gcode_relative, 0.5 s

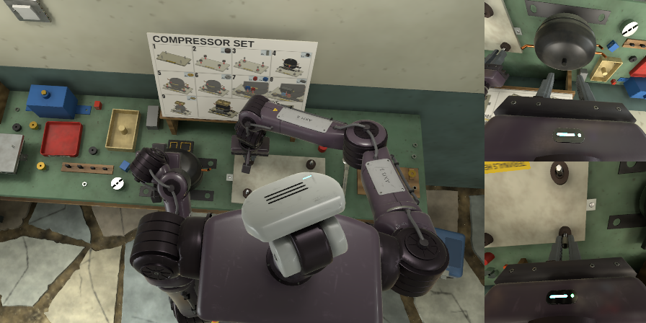R 428 80 65, 0 0 -100, -1 100 0, 11. L 359 312 211, 41 0 -91, 0 100 0, 44. Base. Camera -20 76 1339, 32 2 -95, 6 -100 0

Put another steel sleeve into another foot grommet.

T1 G91 G1 X-0.4 Y-0.3 Z-4.7 A0.0 B0.0 C0.0 S9.8
